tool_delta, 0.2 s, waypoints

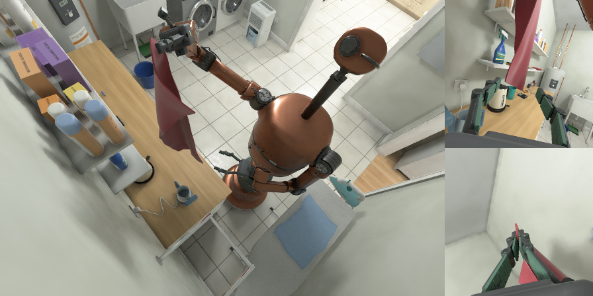R -124 433 480, -22 -46 -86, -90 45 -1, 3. L 113 1149 436, -96 -7 28, 28 0 96, 90. Camera 2450, 10 91 41, 99 -11 0

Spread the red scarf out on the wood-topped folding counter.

R500498501500500500497 L500500499
